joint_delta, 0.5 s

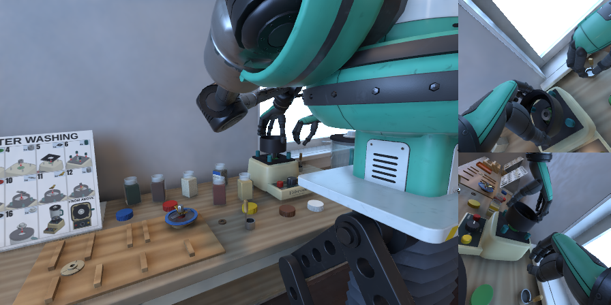R joints -61 139 14 78 -148 -45 -119, 540 -271 150, 12 24 -96, 42 87 26, 10, tips 15 35 124, 21 59 125, 4 60 125, -12 60 122, -27 62 109. L joints 64 -2 -69 77 22 -90 64, 523 -120 183, 0 4 -100, -100 2 1, 96, tips 15 12 123, 21 -101 125, 4 -102 125, -12 -98 122, -27 -95 107. Torso joints 336. Base. Camera -214 372 343, 90 -36 -24, -38 -92 -3

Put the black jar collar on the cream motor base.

R502500499501499500501501t500500500i500500500m500500500r500500500l500500500 L499503490498502509506487t499483503i499509502m501505500r500504501l500498499 B500500500
